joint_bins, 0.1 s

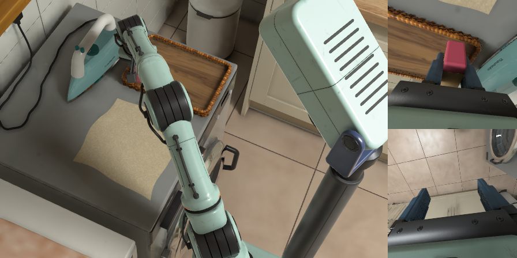R joints -38 5 -5 88 -21 91 32, 295 -105 266, 0 0 -100, 0 100 0, 94. L joints 41 19 -3 73 2 58 -40, 339 564 80, 24 2 -97, -13 99 -1, 34. Torso joints 280. Camera -514 88 1354, 49 17 -85, 41 -91 5

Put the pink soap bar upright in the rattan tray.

128 128 128 128 128 128 128 255 128 135 129 123 128 127 123 83 128
